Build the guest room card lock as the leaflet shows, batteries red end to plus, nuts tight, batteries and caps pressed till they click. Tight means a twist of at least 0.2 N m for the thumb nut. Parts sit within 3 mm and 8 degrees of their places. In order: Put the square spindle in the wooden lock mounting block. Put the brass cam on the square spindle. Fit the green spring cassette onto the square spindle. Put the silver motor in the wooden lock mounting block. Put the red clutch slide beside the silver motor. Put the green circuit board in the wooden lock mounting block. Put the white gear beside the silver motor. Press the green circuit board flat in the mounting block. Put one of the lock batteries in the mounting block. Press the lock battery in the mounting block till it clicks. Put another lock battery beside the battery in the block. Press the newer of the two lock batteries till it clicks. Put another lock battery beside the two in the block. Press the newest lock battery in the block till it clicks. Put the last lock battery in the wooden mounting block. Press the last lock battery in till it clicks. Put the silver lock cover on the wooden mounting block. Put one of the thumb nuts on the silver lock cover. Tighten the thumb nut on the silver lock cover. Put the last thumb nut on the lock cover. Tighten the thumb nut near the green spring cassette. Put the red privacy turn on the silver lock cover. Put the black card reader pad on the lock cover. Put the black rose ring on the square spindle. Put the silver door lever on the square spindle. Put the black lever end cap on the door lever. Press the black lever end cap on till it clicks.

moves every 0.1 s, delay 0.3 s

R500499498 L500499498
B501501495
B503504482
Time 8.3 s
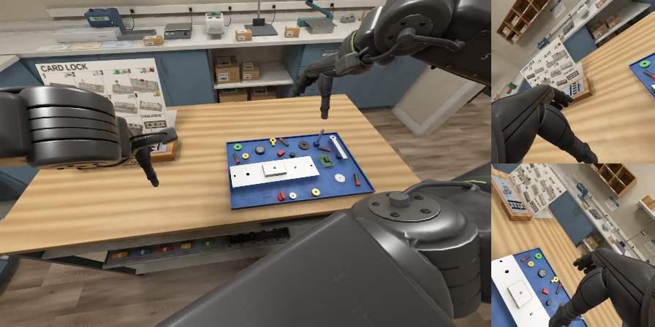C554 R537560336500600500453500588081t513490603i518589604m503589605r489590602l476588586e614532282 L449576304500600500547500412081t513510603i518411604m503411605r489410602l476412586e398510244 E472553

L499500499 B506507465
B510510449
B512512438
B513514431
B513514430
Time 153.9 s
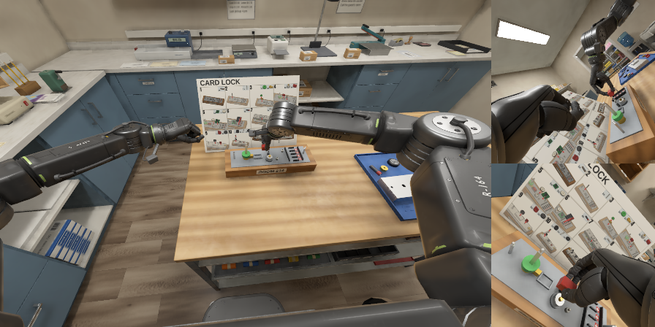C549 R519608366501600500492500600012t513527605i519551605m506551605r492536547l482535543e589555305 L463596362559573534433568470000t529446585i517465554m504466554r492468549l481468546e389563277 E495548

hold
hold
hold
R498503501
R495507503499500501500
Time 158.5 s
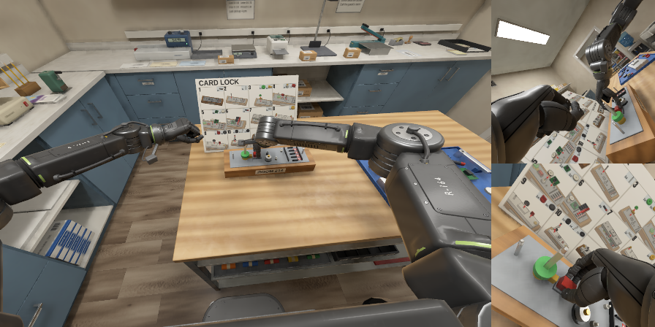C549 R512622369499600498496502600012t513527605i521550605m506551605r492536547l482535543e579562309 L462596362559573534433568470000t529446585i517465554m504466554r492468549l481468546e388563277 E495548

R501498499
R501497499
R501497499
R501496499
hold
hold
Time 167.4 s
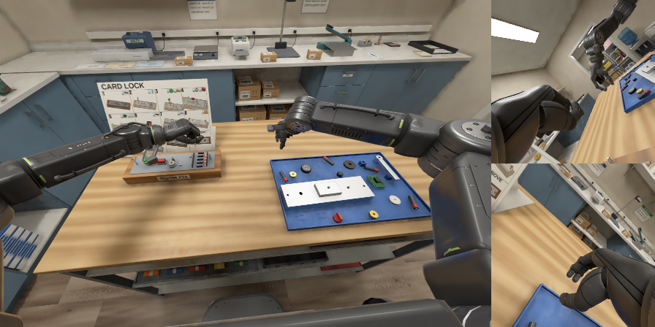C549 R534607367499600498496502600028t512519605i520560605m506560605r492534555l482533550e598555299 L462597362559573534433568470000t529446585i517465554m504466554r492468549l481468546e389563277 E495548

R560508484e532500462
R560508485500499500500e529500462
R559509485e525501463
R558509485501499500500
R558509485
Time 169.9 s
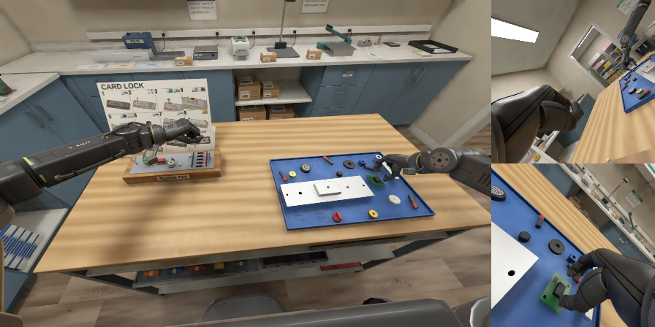C549 R625626346499600500491500600031t512517605i520561605m506561605r492534555l482533550e627557252 L462597362559573534433568470000t529446585i517465554m504466554r492468549l481468546e388563278 E495548

hold
hold
R498498499
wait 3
R499502499
R500505499
R500507499
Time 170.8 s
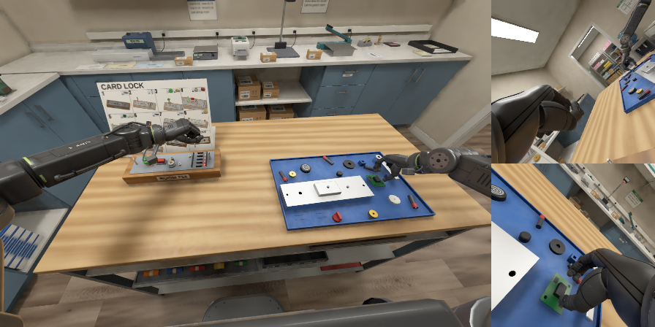C549 R625626346499600500491500600031t512517605i520561605m506561605r492534555l482533550e627557252 L462597362559573534433568470000t529446585i517465554m504466554r492468549l481468546e388563278 E495548

R500508500500499499500
R499508499
R499508499
R499507499
R499506499
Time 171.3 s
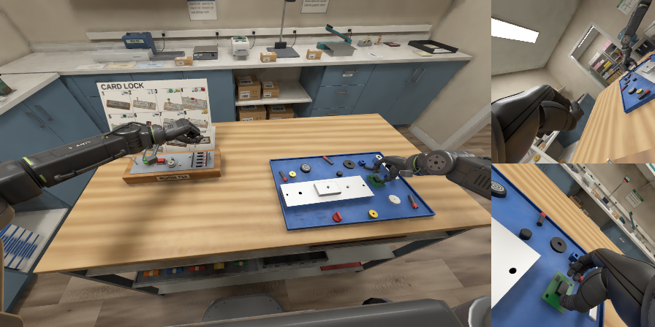C549 R625628346500600500491500600031t512517605i520561605m506561605r492534555l482533550e627558253 L462597362559573534433568470000t529446585i517465554m504466554r492468549l481468546e388563278 E495548

R500505499
R500504499
hold
R499501499
hold
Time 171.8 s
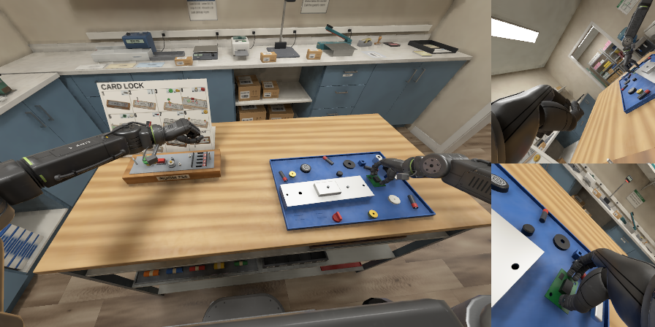C549 R625631346500600500490500600031t512517605i520561605m506561605r492534555l482533550e627558254 L462597362559573534433568470000t529446585i517465554m504466554r492468549l481468546e388563278 E495548

hold
hold
Rt500504500i500498500m500497500
Rt500507500i500495500m500495500
Rm500495500
Rt500505500i500495500m500495500
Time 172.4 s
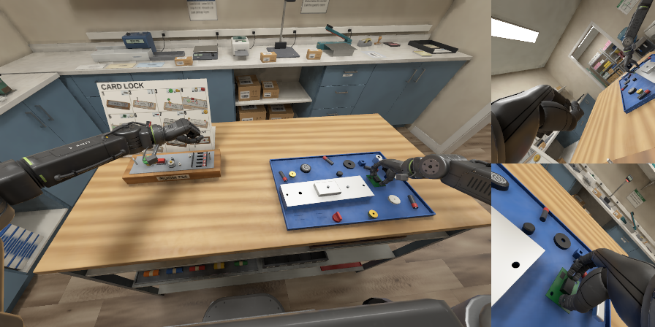C549 R625632346500600500490500600031t512517605i520561605m506561605r492534555l482533550e627559254 L462597362559573534433568470000t529446585i517465554m504466554r492468549l481468546e388563278 E495548

Rt500504500i500495500m500495500
Rt500501500i500499500m500499500
Rt501506498i500499499m500498499
Rt501511497i499497499m499496498r500500498l500500498
Rt501512497i499495499
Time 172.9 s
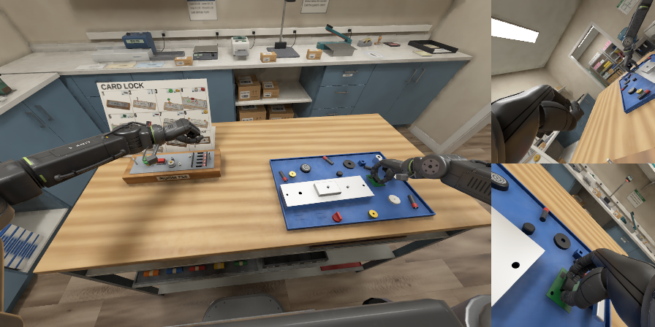C549 R625632346500600500490500600019t512523605i520555606m506555606r492534555l482533550e627559254 L462597362559573534433568470000t529446585i517465554m504466554r492468549l481468546e388563278 E495548

Ri499494499m500494498r500500498l501500498
Rm500494498r500500498l501501498
Rr500500498
Rr500500498l500500498
hold
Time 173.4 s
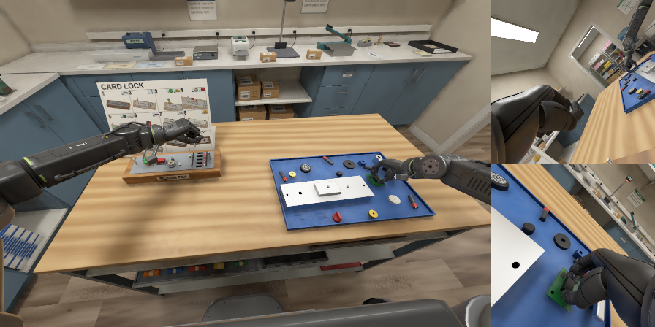C549 R625632346500600500490500600018t513525605i520555606m505555605r492534553l483533548e627559254 L462597362559573534433568470000t529446585i517465554m504466554r492468549l481468546e388563278 E495548

Rr500500498l500500498
R499498499
R499496499
R500494499r500500498l500501499
R500493499
R500493499
R500493499
R500492499m500495498r499501499l500501499
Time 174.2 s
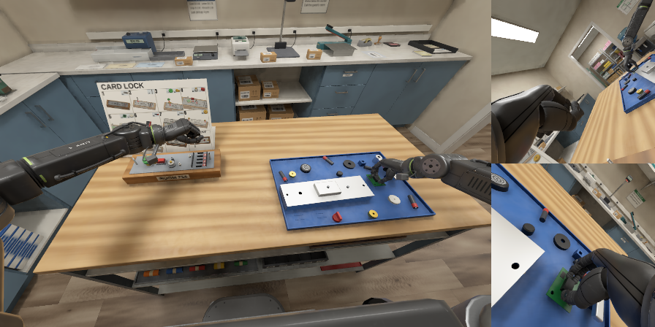C549 R625631346500600500490500600018t513525605i520555606m505555605r492534549l483534544e627559254 L462597362559573534433568470000t529446585i517465554m504466554r492468549l481468546e388563278 E495548

R500489499
R499487498
R499485498
R499487499
Rt500511497r500501499
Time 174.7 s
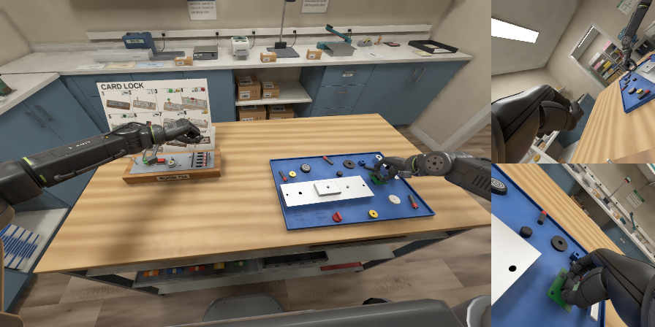C549 R625629346500600500490500600018t513525605i520555606m505555605r491535548l482535543e627558253 L462597362559573534433568470000t529446585i517465554m504466554r492468549l481468546e388563278 E495548

hold
R499498499
hold
hold
R495486501
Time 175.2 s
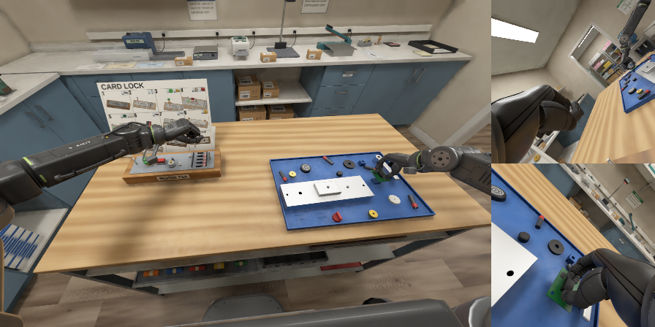C549 R625625346500600500490500600018t512525605i520555606m506555605r491536547l482535543e627557252 L462597362559573534433568470000t529446585i517465554m504466554r492468549l481468546e388563278 E495548

R492474503
R489464505
R486463506
R474472508
R459483510
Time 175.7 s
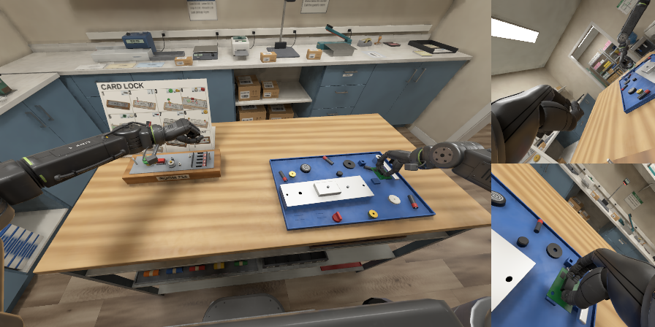C549 R624620347500600500491500600018t512525605i520555606m506555605r491536547l482535543e627557252 L462597362559573534433568470000t529446585i517465554m504466554r492468549l481468546e388563278 E495548

R447492511
R441497511e495499522
R439498512e494498526
R439498513501500501500e492497529
R440498512
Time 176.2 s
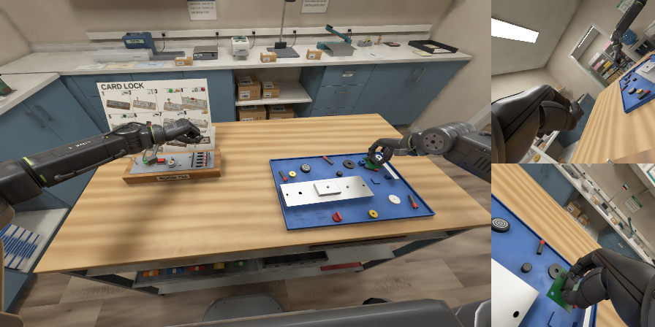C549 R611612351500600499491501600018t512525605i520555605m506555605r491536547l482535543e627556254 L462597362559573534433568470000t529446585i517465554m504466554r492468549l481468546e388563278 E495548

R441498511
R441498511
R440497510
R439496510e481498539
R439496510
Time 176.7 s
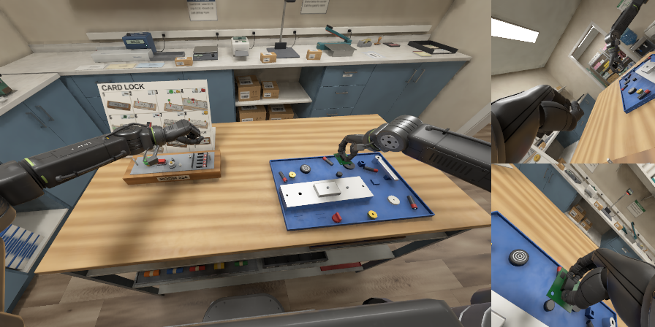C549 R587612356500600500491500600018t512525605i520555605m506555605r491536547l482535543e624557265 L462598362559573534433568470000t529446585i517465554m504466554r492468549l481468546e388564278 E495548

R440496511
R440497512
R441497511
R442497510
R442497508t502510497
